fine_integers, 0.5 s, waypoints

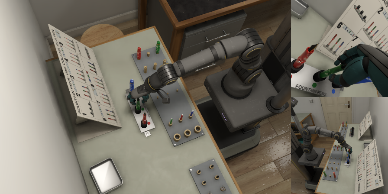R 559 -22 961, -2 1 -100, 96 -30 -2, 22, tips 13 22 104, 18 57 105, 3 57 105. Base. Camera 776 476 2148, -19 -39 -90, -92 38 3
55906,-2206,96096,-25118,-18523,168,2208,1271,2236,10407,1829,5705,10500,339,5703,10512,0,0,0

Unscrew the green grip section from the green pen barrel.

56131,-2263,96365,-31154,-3945,-42,2204,1269,2248,10407,1828,5712,10498,337,5768,10542,6,1,1
